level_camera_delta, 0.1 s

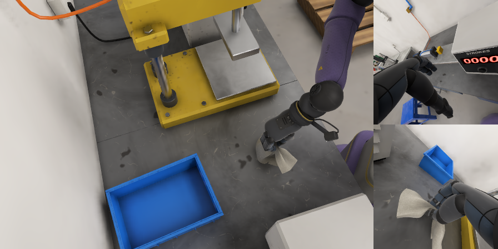R 158 787 329, -1 100 0, -97 -1 -23, 3, tips 16 30 106, 26 48 107, 7 48 107. L 463 618 56, 0 100 0, 48 0 88, 83, tips 17 11 104, 26 -92 107, 7 -92 107. Camera 868, -10 89 45, 99 11 0

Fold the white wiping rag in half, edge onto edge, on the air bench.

R520504501501500500497t500502499i500498500m500500500 L500500500500500500500
